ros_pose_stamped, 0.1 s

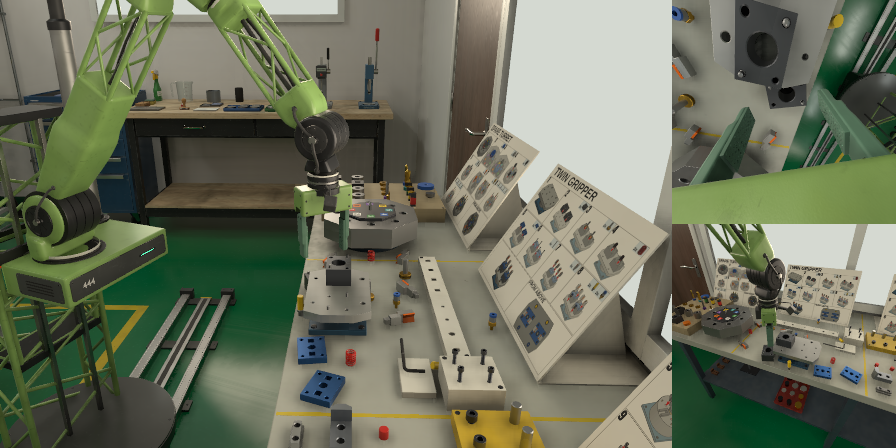R 758 43 105, 0 1 -100, -67 -74 -1, 80. Camera 1154 -875 535, -35 87 -35, 93 37 0
pose: {position: {x: 0.7584, y: 0.0426, z: 0.1048}, orientation: {x: -0.933, y: 0.361, z: 0.000, w: 0.005}}
gripper: {position: 0.0797}

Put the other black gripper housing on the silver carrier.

pose: {position: {x: 0.7492, y: 0.0498, z: 0.0798}, orientation: {x: -0.905, y: 0.425, z: 0.003, w: 0.002}}
